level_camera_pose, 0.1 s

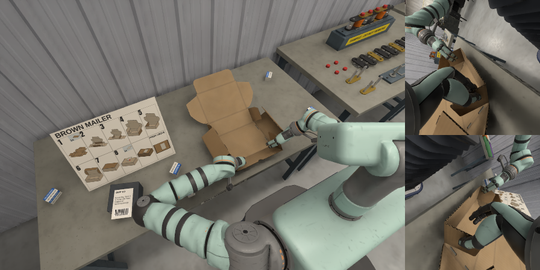R 322 820 505, -16 94 31, -89 0 -46, 44, tips 13 11 104, 18 67 105, 3 67 105. L 127 835 400, -16 94 31, -89 0 -46, 0, tips 13 -31 104, 17 -41 105, 7 -42 105. Base. Camera 896, -1 83 56, 100 2 0
R581705376484594531411500454044t500500500i500500500m500500500 L532709350484594531411500454000t500500500i500500500m500500500 B500500500

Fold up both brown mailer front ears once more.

R576706374484594531411500454044t500500501m500500499 L532709350484594531411500454001t501476489i499515492m498513492
